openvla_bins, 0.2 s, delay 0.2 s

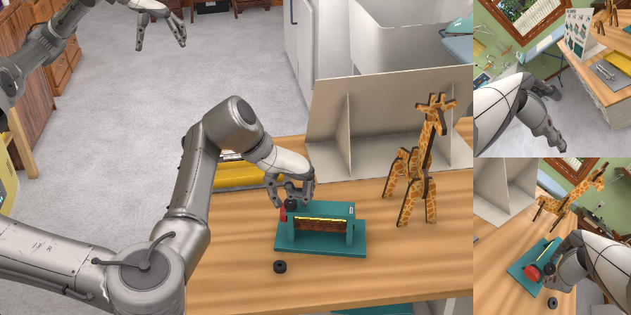R 111 88 1021, 6 82 57, 100 -5 -3, 21, tips 14 25 134, 16 77 135, 7 47 80, -11 43 71. L -214 -317 1402, 8 83 55, -98 16 -10, 104, tips 9 10 133, 25 -112 135, 6 -113 135, -11 -113 131. Camera 758, -8 -83 -55

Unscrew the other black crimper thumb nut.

128 127 129 130 163 152 50 128 128 128 128 128 128 128 128 128 128 128 128 128 128 128 128 128 128 255 128 128 128 128 128 128 128 128 128 128 128 128
